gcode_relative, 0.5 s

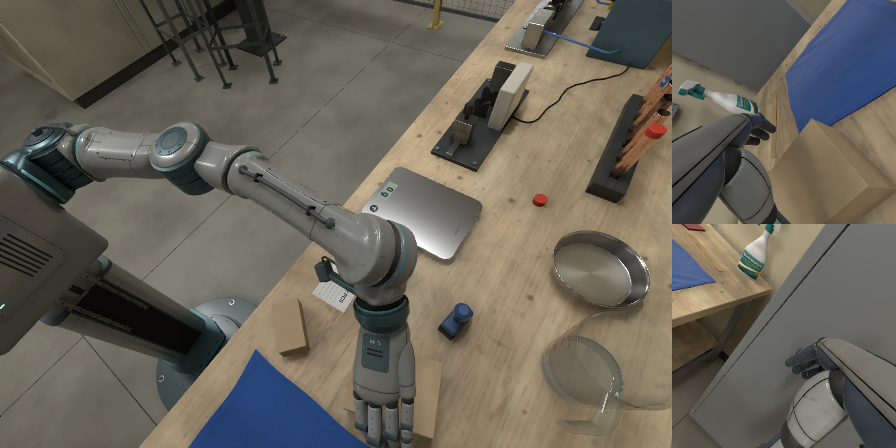R 423 -538 195, 0 0 -100, 100 0 0, 93, tips 15 -10 122, 21 103 119, 4 105 123, -13 105 119, -28 101 98. L 748 143 104, 30 6 -95, -19 98 0, 93, tips 15 26 115, 21 -119 109, 4 -120 113, -13 -121 109, -29 -116 87. Camera 757 86 621, -33 43 -84, 88 46 -11

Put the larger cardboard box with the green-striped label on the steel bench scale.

T1 G91 G1 X0.0 Y0.1 Z0.0
T2 G91 G1 X-0.4 Y0.2 Z-32.9
